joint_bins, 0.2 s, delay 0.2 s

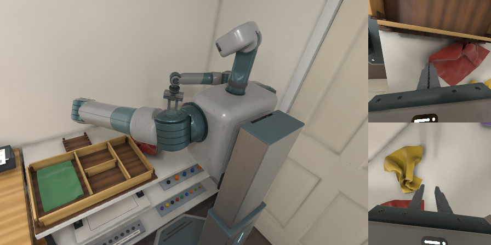R joints 77 34 -88 93 79 -85 -76, 638 -185 107, 0 0 -100, -71 -70 0, 34. L joints 77 25 -113 132 47 -76 40, 417 52 41, 21 -12 -97, 95 26 17, 2. Torso joints 779. Base. Camera -319 550 855, 62 -56 -56, -60 -79 12

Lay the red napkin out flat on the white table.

126 125 126 132 126 130 113 68 128 128 128 128 128 128 128 10 128 128 128 128
